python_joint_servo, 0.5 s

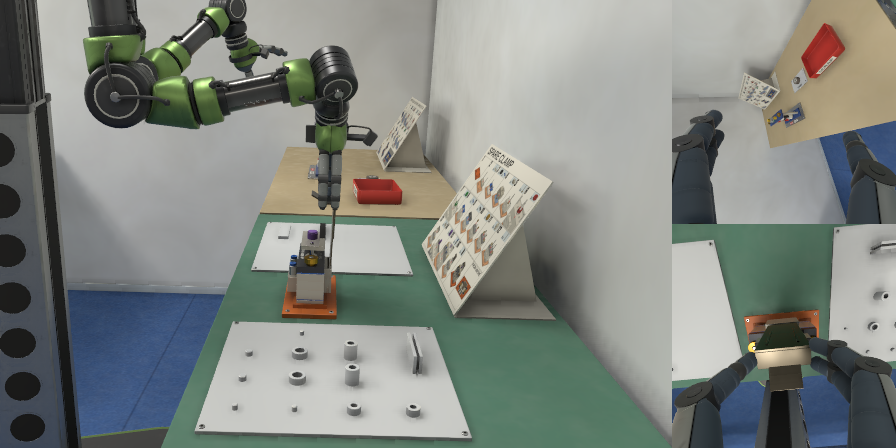R joints 9 -3 106 39 -96 103, 458 -213 1006, 0 -2 -100, -26 -97 2, 55, tips 0 -37 146, 12 35 147, -12 36 146. L joints 35 -4 130 0 -106 0, 469 490 1189, 71 50 -50, -41 -28 -87, 126, tips 0 75 145, 12 -74 147, -12 -74 147. Torso joints 825. Base. Camera 160 -1295 1282, 27 92 -28, 96 -27 4
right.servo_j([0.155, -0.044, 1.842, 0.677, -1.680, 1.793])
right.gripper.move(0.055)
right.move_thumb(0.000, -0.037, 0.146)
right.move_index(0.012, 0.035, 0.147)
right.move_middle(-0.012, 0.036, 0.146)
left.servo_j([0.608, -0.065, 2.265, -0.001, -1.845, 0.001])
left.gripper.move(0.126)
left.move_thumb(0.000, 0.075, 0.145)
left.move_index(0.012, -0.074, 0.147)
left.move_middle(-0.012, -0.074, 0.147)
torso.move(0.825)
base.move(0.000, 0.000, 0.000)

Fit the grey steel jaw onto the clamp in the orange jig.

right.servo_j([0.162, -0.053, 1.846, 0.684, -1.672, 1.791])
right.gripper.move(0.040)
right.move_thumb(0.000, -0.027, 0.144)
right.move_index(0.012, 0.023, 0.145)
right.move_middle(-0.012, 0.031, 0.146)
